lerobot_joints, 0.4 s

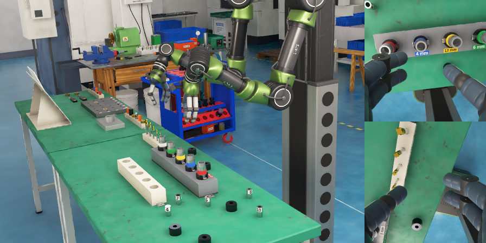R joints 41 1 116 35 -95 128, 424 -438 204, 0 0 -100, -93 -36 0, 42, tips 0 -30 145, 12 29 147, -12 29 147. L joints -5 14 111 47 -113 106, 525 96 270, 13 -6 -99, -19 -98 4, 42, tips 0 30 145, 12 -29 147, -12 -29 147. Torso joints 786. Base. Camera 1254 1669 781, -39 -87 -29, -90 43 -6
{"right_j1.pos": 41.2, "right_j2.pos": 1.1, "right_j3.pos": 116.4, "right_j4.pos": 34.9, "right_j5.pos": -95.0, "right_j6.pos": 127.9, "right_grip.pos": 33, "right_thumb_x.pos": 0.0, "right_thumb_y.pos": -30.2, "right_thumb_z.pos": 145.5, "right_index_x.pos": 11.5, "right_index_y.pos": 28.9, "right_index_z.pos": 146.6, "right_middle_x.pos": -11.5, "right_middle_y.pos": 29.3, "right_middle_z.pos": 147.0, "left_j1.pos": -5.4, "left_j2.pos": 13.9, "left_j3.pos": 111.3, "left_j4.pos": 47.3, "left_j5.pos": -112.6, "left_j6.pos": 105.9, "left_grip.pos": 33, "left_thumb_x.pos": 0.0, "left_thumb_y.pos": 29.9, "left_thumb_z.pos": 145.2, "left_index_x.pos": 11.5, "left_index_y.pos": -28.6, "left_index_z.pos": 146.7, "left_middle_x.pos": -11.5, "left_middle_y.pos": -28.9, "left_middle_z.pos": 146.9, "t1.pos": 785.6, "forward.pos": 0.0, "left.pos": 0.0, "turn_left.pos": 0.0}

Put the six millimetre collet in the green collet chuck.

{"right_j1.pos": 40.6, "right_j2.pos": 0.5, "right_j3.pos": 117.6, "right_j4.pos": 34.4, "right_j5.pos": -95.0, "right_j6.pos": 128.5, "right_grip.pos": 34, "right_thumb_x.pos": 0.0, "right_thumb_y.pos": -30.2, "right_thumb_z.pos": 145.4, "right_index_x.pos": 11.5, "right_index_y.pos": 29.5, "right_index_z.pos": 146.6, "right_middle_x.pos": -11.5, "right_middle_y.pos": 29.4, "right_middle_z.pos": 146.9, "left_j1.pos": -4.5, "left_j2.pos": 13.6, "left_j3.pos": 111.6, "left_j4.pos": 47.9, "left_j5.pos": -113.0, "left_j6.pos": 105.4, "left_grip.pos": 33, "left_thumb_x.pos": 0.0, "left_thumb_y.pos": 30.0, "left_thumb_z.pos": 145.2, "left_index_x.pos": 11.5, "left_index_y.pos": -29.3, "left_index_z.pos": 146.7, "left_middle_x.pos": -11.5, "left_middle_y.pos": -29.5, "left_middle_z.pos": 146.8, "t1.pos": 785.6, "forward.pos": -4.7, "left.pos": 33.0, "turn_left.pos": 0.9}
